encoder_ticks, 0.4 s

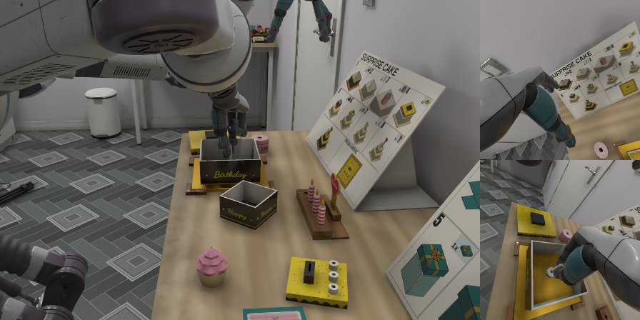R joints -28 142 61 127 72 -38 45, 603 32 853, 0 0 -100, 57 82 0, 0, tips 22 43 152, 24 70 154, 9 56 79. L joints 109 30 -32 103 46 -115 38, 802 181 1094, 0 0 -100, -100 0 0, 119, tips 21 13 152, 30 -130 154, 6 -130 154. Torso joints 272. Base. Camera 487 -912 1239, 14 91 -40, 99 -15 0
1726,3665,2746,3496,2866,1617,2557,0,22,43,152,24,70,154,9,56,79,3288,2388,1685,3215,2571,738,2478,119,21,13,152,30,-130,154,6,-130,154,272,0,0,2048

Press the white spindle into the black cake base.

1718,3663,2752,3498,2853,1609,2563,0,25,57,148,26,56,149,9,56,79,3290,2388,1686,3215,2572,737,2478,119,21,13,152,30,-130,154,6,-130,154,271,0,0,2048
